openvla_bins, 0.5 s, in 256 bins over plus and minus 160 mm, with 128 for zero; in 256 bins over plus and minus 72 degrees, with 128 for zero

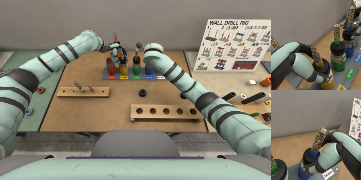R 90 -184 629, -29 11 95, 79 -54 30, 56, tips 12 5 104, 20 74 105, 6 74 106. L -77 -188 630, 43 60 67, -41 80 -44, 57, tips 13 -5 105, 20 -74 105, 6 -74 105. Base. Head 0 56. Camera 1395, 0 -48 -87

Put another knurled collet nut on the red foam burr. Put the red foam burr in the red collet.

124 105 57 128 121 116 178 128 128 128 128 128 128 128 128 128 111 110 60 131 124 132 162 128 125 128 128 132 128 128 133 128 128 128 128 128 128
